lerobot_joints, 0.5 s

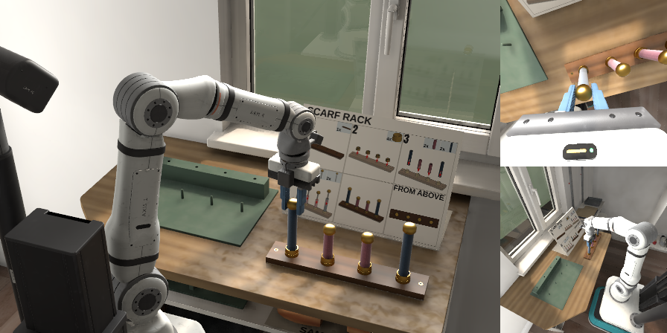R joints 35 4 113 0 63 159, 398 -237 159, -1 0 -100, -24 -97 0, 29. Torso joints 331. Base. Camera -860 -609 1038, 81 31 -51, 35 -94 -1
{"j1.pos": 34.9, "j2.pos": 4.2, "j3.pos": 112.9, "j4.pos": -0.3, "j5.pos": 63.1, "j6.pos": 159.2, "grip.pos": 27, "t1.pos": 331.3, "forward.pos": 0.0, "left.pos": 0.0, "turn_left.pos": 0.0}

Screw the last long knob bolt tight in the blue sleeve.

{"j1.pos": 34.9, "j2.pos": 4.1, "j3.pos": 112.9, "j4.pos": -0.3, "j5.pos": 63.2, "j6.pos": 158.6, "grip.pos": 40, "t1.pos": 331.4, "forward.pos": 0.0, "left.pos": 0.0, "turn_left.pos": 0.0}
